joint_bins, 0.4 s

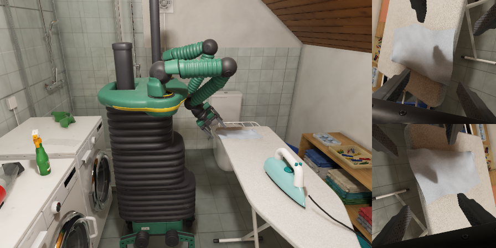R joints 7 79 35 139 -163 81 64, 389 -25 932, 66 16 -73, 74 1 67, 88. L joints -27 66 0 145 11 -73 -73, 390 86 937, 67 -12 -73, -74 -1 -67, 88. Torso joints 820. Base. Camera 117 -1337 1524, 5 92 -38, 100 -6 0

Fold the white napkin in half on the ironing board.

69 143 86 104 125 149 184 203 132 173 141 102 140 87 117 205 127 128 128 128
